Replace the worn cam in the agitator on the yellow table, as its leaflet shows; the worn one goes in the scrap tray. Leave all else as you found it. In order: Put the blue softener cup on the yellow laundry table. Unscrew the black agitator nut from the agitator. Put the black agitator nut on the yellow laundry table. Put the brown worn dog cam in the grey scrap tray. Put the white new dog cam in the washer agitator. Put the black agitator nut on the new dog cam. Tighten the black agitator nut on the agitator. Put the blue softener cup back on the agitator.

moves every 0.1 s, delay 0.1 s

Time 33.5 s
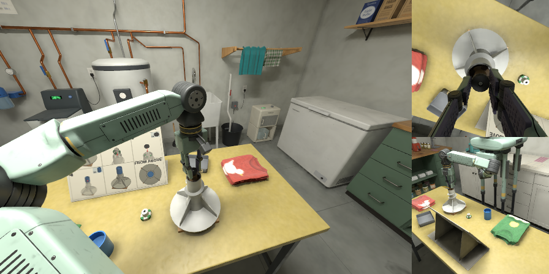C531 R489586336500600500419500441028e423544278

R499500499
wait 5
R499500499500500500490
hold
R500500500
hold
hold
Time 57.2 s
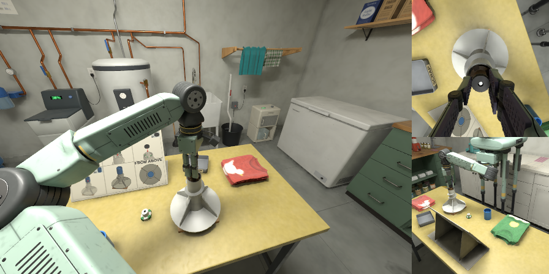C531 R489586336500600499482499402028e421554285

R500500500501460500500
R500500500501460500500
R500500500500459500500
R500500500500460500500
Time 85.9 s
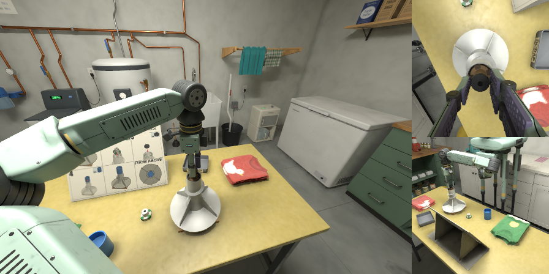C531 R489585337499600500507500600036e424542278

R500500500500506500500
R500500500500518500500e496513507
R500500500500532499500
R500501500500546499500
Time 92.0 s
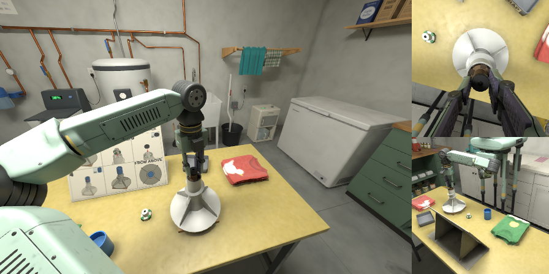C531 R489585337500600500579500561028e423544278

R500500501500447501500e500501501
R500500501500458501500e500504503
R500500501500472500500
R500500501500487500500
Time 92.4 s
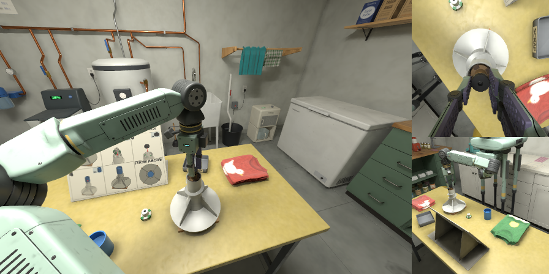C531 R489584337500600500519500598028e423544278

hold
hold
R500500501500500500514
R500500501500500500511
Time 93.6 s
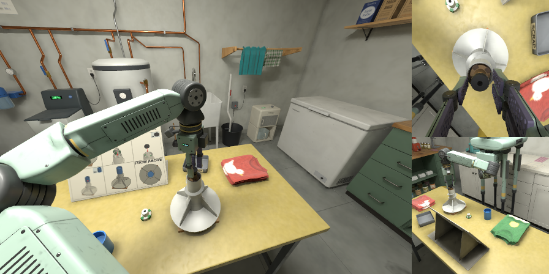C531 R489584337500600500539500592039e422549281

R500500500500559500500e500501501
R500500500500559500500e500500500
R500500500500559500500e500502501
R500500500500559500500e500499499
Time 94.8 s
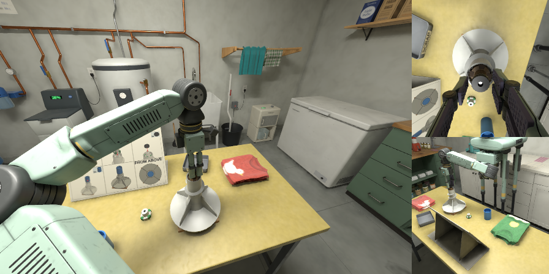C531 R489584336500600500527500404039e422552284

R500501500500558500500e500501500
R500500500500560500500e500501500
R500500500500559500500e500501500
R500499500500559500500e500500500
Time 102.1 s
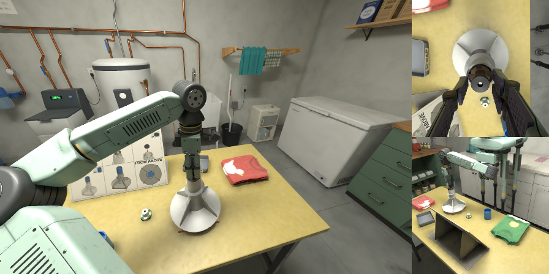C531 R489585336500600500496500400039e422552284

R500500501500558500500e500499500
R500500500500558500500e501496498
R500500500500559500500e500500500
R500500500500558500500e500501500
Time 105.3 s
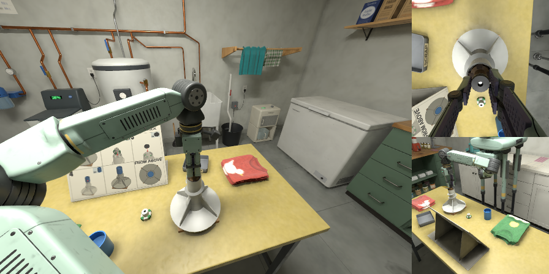C531 R489584336500600499525499403028e423543278

R500500500500442500500e499503501
R500500500500441500500e500500500
R501500501500440500500e500500501
R501500500500440500500e500502502
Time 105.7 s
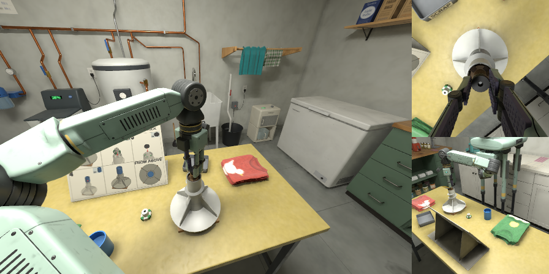C531 R489584336500600500589499454028e423544278

R501500500500442500500e500502501
R500499500500442500500e500500500
R500499500500441500500e500500500
R500500501500442500500e501497499
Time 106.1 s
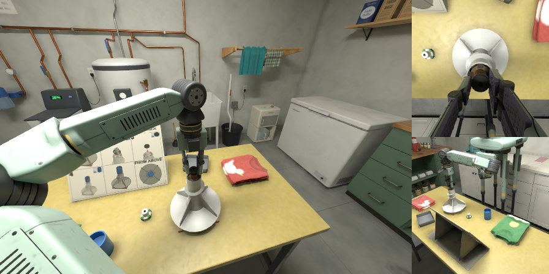C531 R489584337500600500594500534028e423544278

R501500501500442500500e501496498
R501500500500441500500e501498499
R500500500501447500500e500501500
R500500500500458500500e499503502
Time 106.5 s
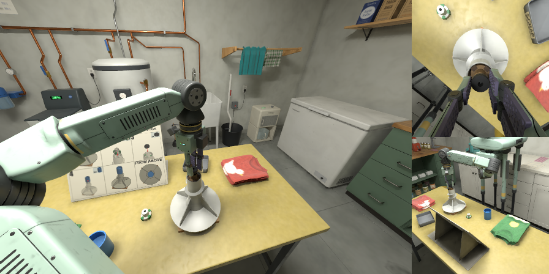C531 R489584337500600500539500592028e423543278

R500500500500473500500
R501500500500487500500
Re500501501
R500500500500500500500
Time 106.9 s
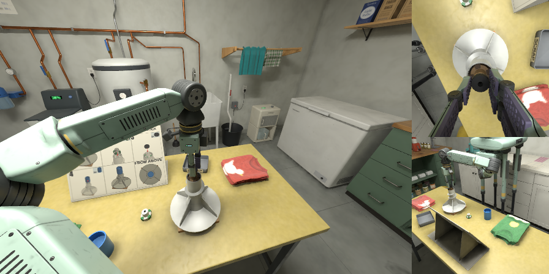C531 R489584337500600500507500600028e423543277

hold
hold
R500500500500500500514
R500500501500500500511
hold
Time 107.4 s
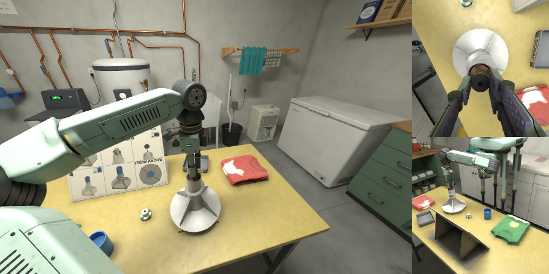C531 R489584337500600500507500600028e423543278

hold
hold
hold
R500500499500506500500
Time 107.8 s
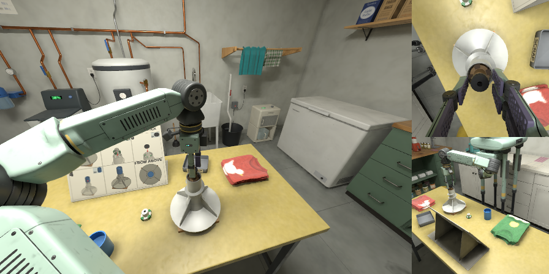C531 R489584337500600500507500600039e423543278

R500500499500518500500
R500500500500533500500
R500500500500546500500
R501500500500554500500
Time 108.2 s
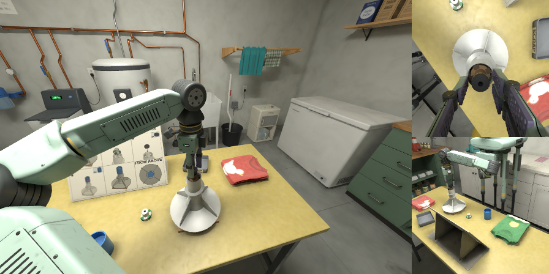C531 R489584337500600500531500595039e422547280

R501500500500558500500e499513510
R500500500500560500500e501501502
R500500500500558500500e501494496
R500500500500558500500e500501501
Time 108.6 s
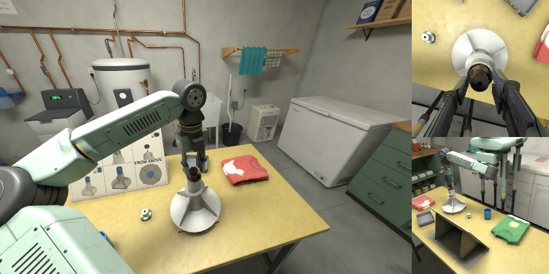C531 R490584337500600500590500544039e422553284

R499500501500559500500e500502502
R499500500500559500500e500499499
R500500500500559500500e500497497
R500500500500559500500e500501500
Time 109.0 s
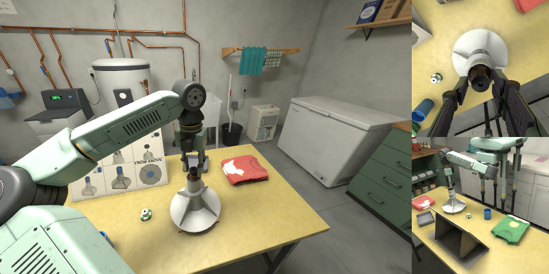C531 R489584336501600500593499464039e422552284

R500500500500559500500e500501501
R500500500500558500500e500500500
R500500500500559500500e500499499
R500500500500559500500e500499499
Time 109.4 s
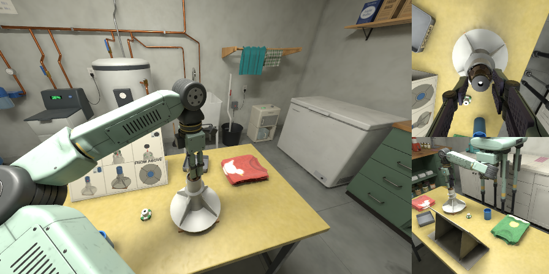C531 R489584336500600499536499407039e422552284

R500500501500558500500e500501500
R500500500500560500500e499502501
R500500500500558500500e499500500
R500499500500559500500e500495497
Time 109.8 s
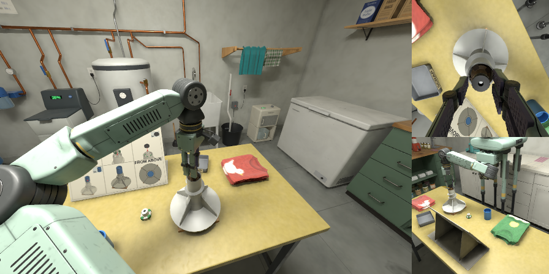C531 R489584336500600500456499410039e422552284

R500500500500559500500e500501500
R500500500500558500500e500503501
R501500500500559500500e500499500
R501500500500554500500e500500501
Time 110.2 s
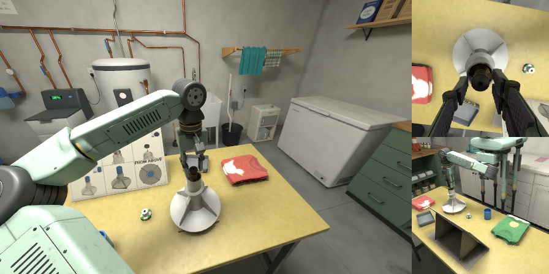C531 R489584336500600500404500472039e422552284

R500500500500543500500e500504503
R500501500500528500500e500503502
R500500500
R500500500500503500500
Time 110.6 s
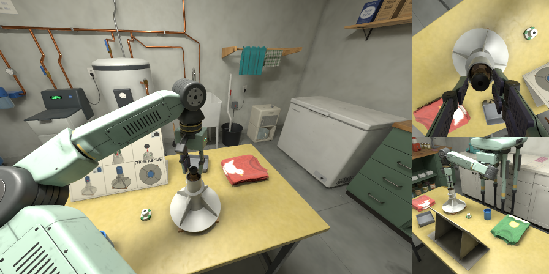C531 R489584337500600500405500532039e422553284

R500500500
hold
R500500500500500500485
hold
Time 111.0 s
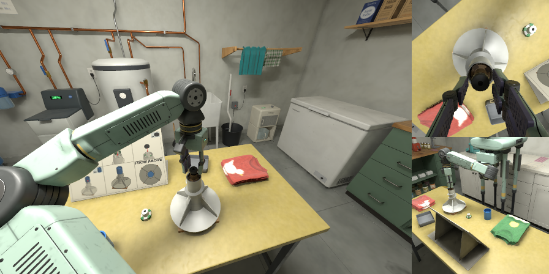C531 R489584337500600500406500535039e422553284

hold
hold
hold
hold
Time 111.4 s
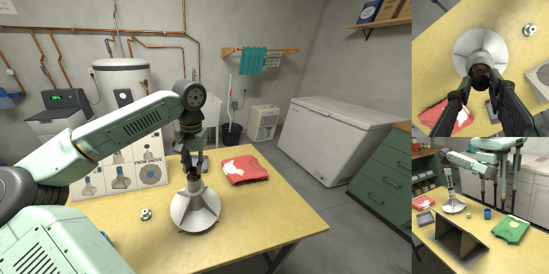C531 R489584337500600500406500535029e422553284

R500500500500500500495
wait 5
R500499500
R500498500
R500497500
R500497500
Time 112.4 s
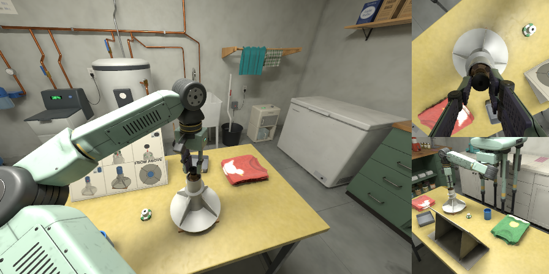C531 R489584337500600500406500535028e422553284

R500496500
R500495500
R500494499
R500494499
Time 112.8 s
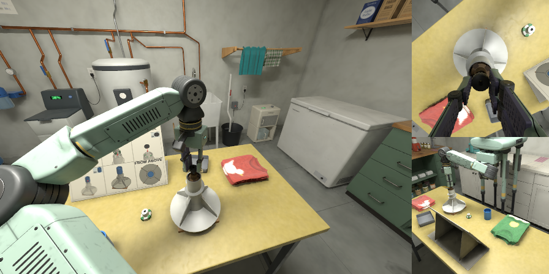C531 R489582337500600500406500535028e422552285

R500493499
R500494500
R500495500
hold
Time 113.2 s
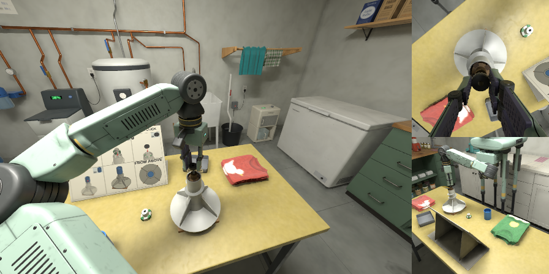C531 R489580336500600500406500535028e422551284

hold
hold
R494500497500497500500
R487500494500495500500
R482501490500494500500
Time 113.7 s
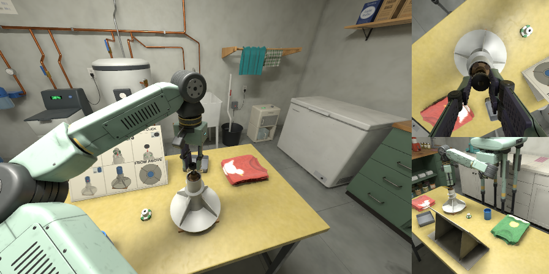C531 R488579336499600500406499534028e422551284

R480501488499493500500e489501479
R479502487499491500500
R478502487500490500500
R476505486500489500500e491494464
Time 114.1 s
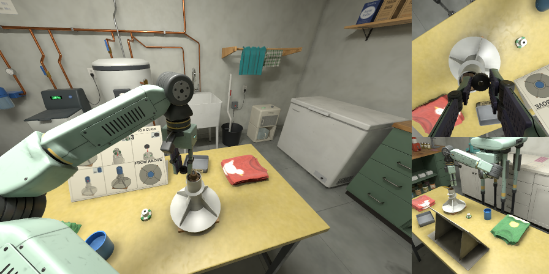C531 R480580331500600500403500524028e418552276

R475509484500489500500e492491459
R475514483499488500500
R475518482500487500500
R475522483500486500500
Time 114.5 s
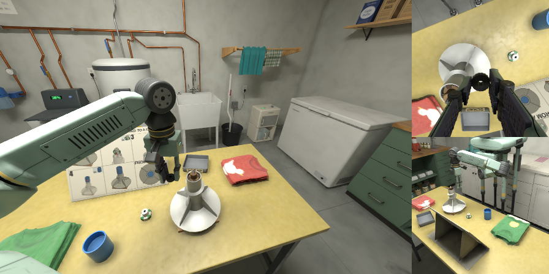C531 R470583325500600500400500508028e414551261

R476524483500486500500
R478526483499486500500e493512468
R481526484499486501500
R484526486500486501500
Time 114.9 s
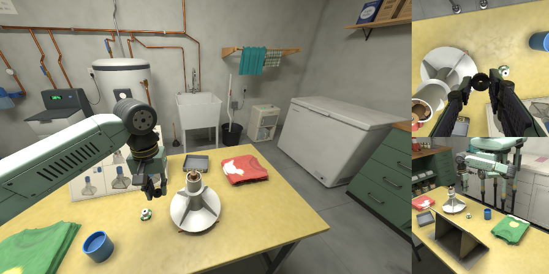C531 R461593318500600500401500488028e410557248

R487526488500488500500
R489527490500489500500
R490528491500490500500
R490528491500490500500
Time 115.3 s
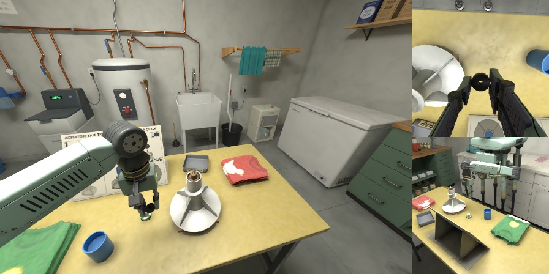C531 R455604313500600499404500471028e408562238

R490528491500490500500
R491529491500490500500
R493530493500491500500
R494530495500492501500e500510489
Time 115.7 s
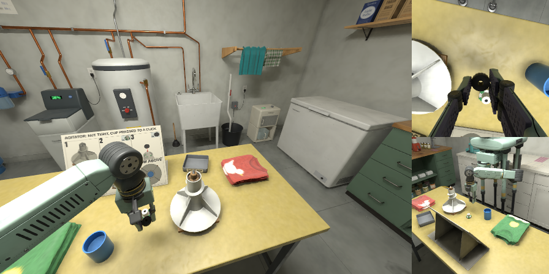C531 R451616309500600500410500457028e408568231

R495529496500492501500
R495527497500493500500
R497525498500494500500
R498523499500494500500
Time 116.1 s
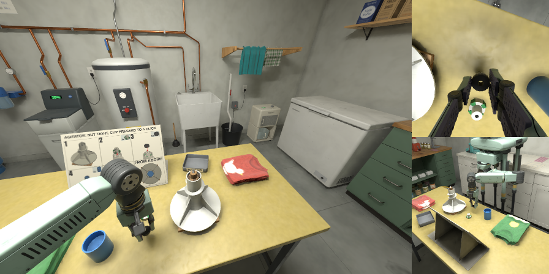C531 R449627307500600499415500447028e408572228

R499520499501495500500
R499512499501497500500
hold
hold
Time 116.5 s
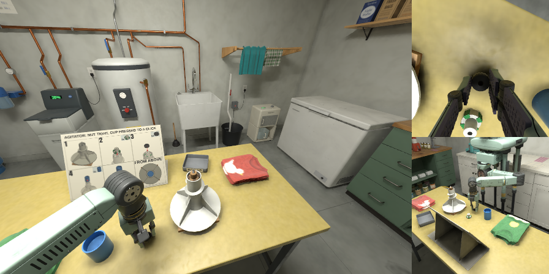C531 R448635307500600500419500442028e407576226

hold
R500501500
R500503500
R500505500
R500504499
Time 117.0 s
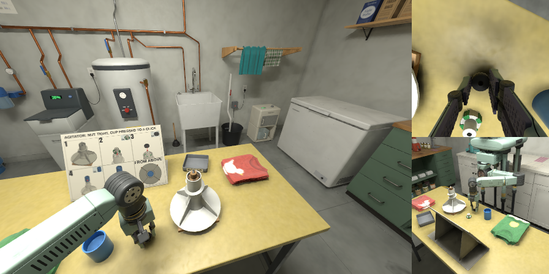C531 R448636307500600500419500442028e407576226

R500503499
R500502500
R500503500
hold
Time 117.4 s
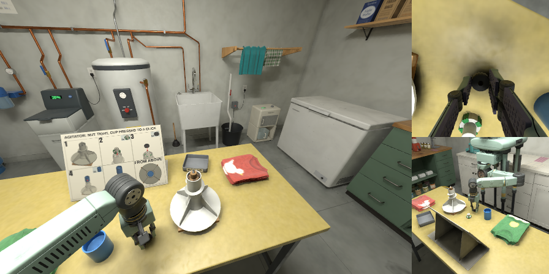C531 R448637306500600500419500442028e407577226

R500502500
R500500500
hold
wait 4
R500500500500500500514
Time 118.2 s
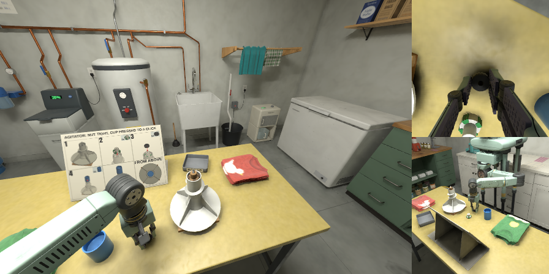C531 R448637306500600500419500442028e407577226

hold
hold
hold
R500496500
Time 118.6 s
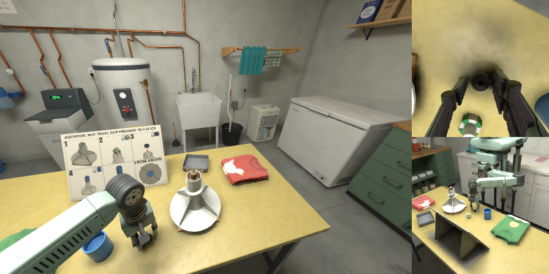C531 R448637306500600500419500442043e407577226

R500490500
R499482500
R499475500
R500477501
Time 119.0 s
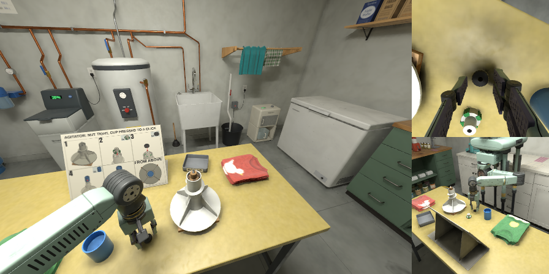C531 R448632306500600500419500442043e408575226

R500488501
hold
hold
hold
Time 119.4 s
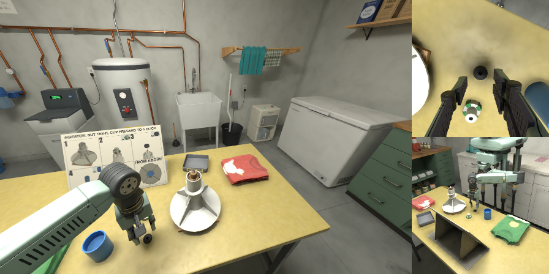C531 R448628307500600500419500442042e408572226

R501493500500500500503
R502486501500500500503
R502480502500500500503
R502479503500500500494
R503477503
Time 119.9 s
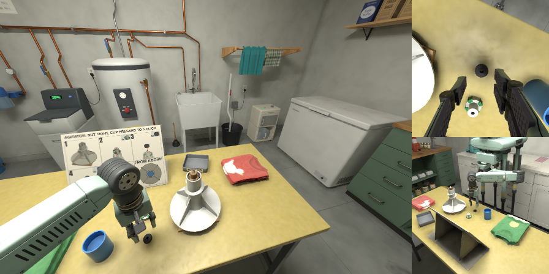C531 R449623307500600500419500442046e408570227

R504477504
R505476505
R506475506
R507474507
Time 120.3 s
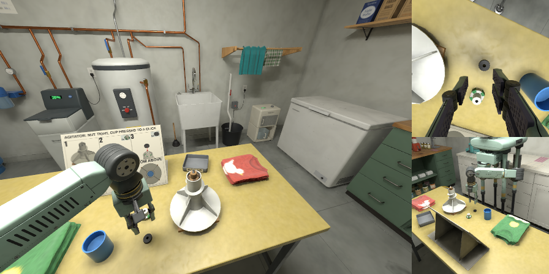C531 R450613308500600500419500442040e409565230

R508475507
R509475508
R510475509499500500503
R511475510499500500503
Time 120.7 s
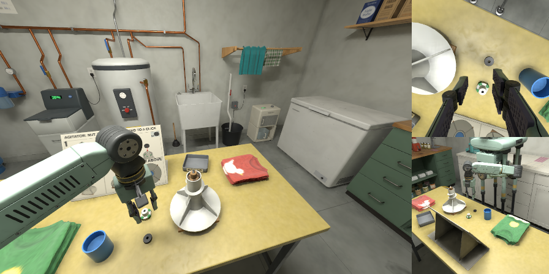C531 R453603311500600500419500442040e410559235

R513475511500500500503
R516475512500500500495e507480517
R517474513500500500500
R519475515
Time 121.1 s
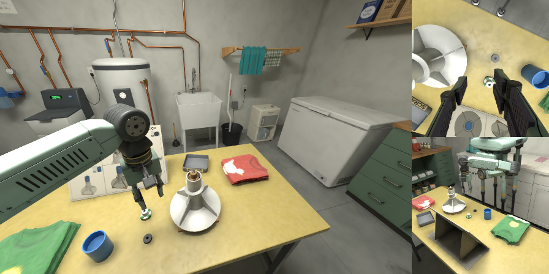C531 R459592316500600499419499442043e412551242

R521475517
R523478518
R523481518
R523486517e509491528
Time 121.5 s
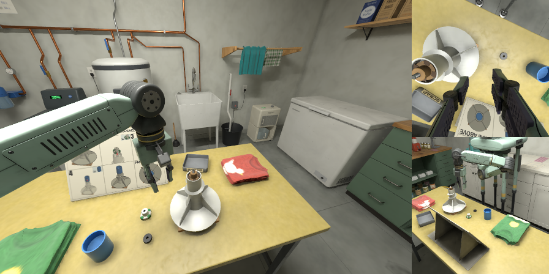C531 R467582322499600499419499442038e416543252

R524491517e506499532
R526496517
R526500516e507504533
R527502515501499500500e507508534
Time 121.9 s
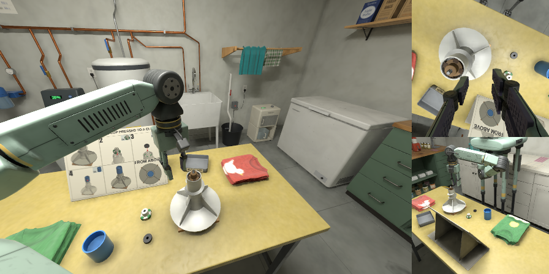C531 R477578329500600499419499442038e420541265

R527504515
R521506512
R514507507
R506511503
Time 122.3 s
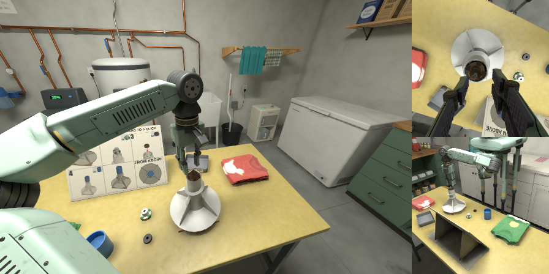C531 R487580335499600500419499441038e423542277

R501514501
R500517500
R500517499
R500512499
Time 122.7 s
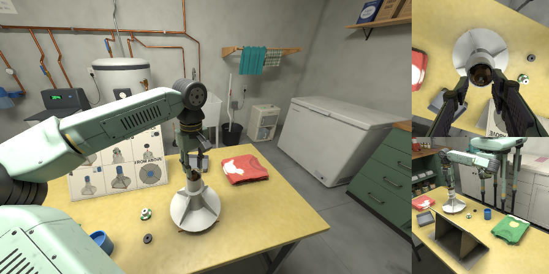C531 R489585336499600500419499441038e423544278

hold
hold
hold
R499501500500500500494
R499501500500500500480
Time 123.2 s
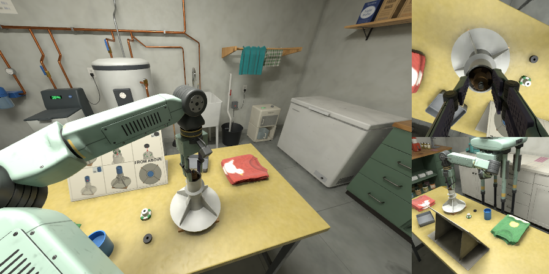C531 R489588336500600500419500441038e422545278

hold
hold
R500501500
hold
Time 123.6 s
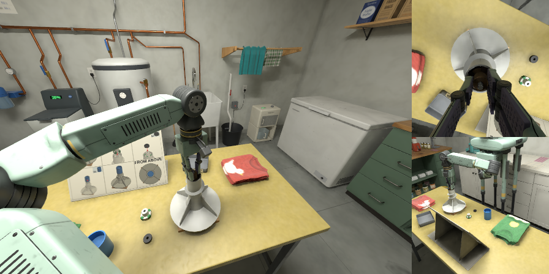C531 R489588336500600500419500441022e422545278

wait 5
R500500500
R500498500
R500496500
R500494500
R500494500
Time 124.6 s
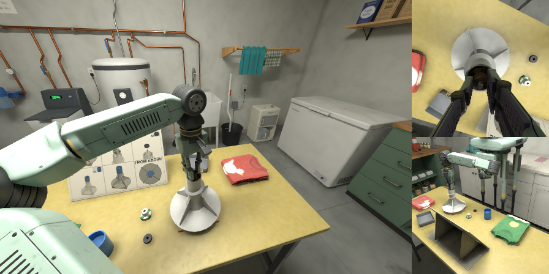C531 R489587336500600500419500441022e422545278

R501494500
R501494500
R500494500
R500494500
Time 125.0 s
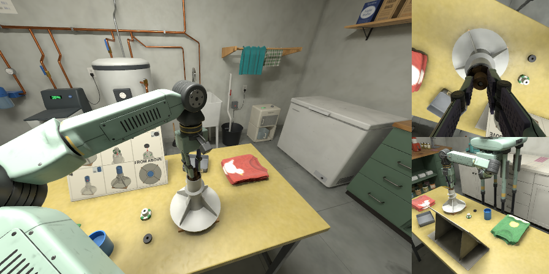C531 R489585336500600500419500441022e423544278

R500494500
R500494500
R500494500
R500494500
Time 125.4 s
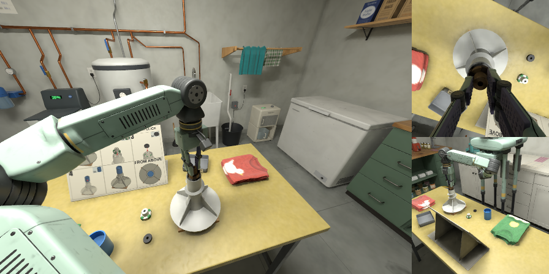C531 R489582336500600500419500441022e423543278

R501494500
R500494500
R500494500
R500494500
